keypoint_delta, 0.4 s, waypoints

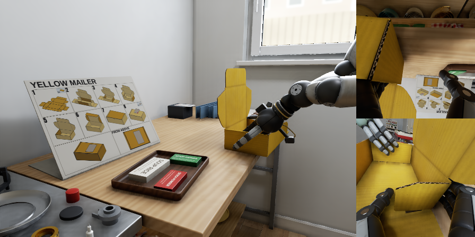R 317 271 1045, -76 24 -60, -65 -26 71, 90, tips 0 -55 145, 23 52 146, 0 53 147, -23 52 147. L 219 241 804, -58 71 40, -56 1 -83, 108, tips 0 59 145, 23 -66 144, 0 -66 147, -23 -59 145. Base. Camera 1138, 0 20 98, 100 1 0

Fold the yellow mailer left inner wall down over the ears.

R507512501508519500493502509t500489498i500500500m500501500r500500500 L499493499501496505498499496t500500500i500517503m500501500r500500499 B500500500
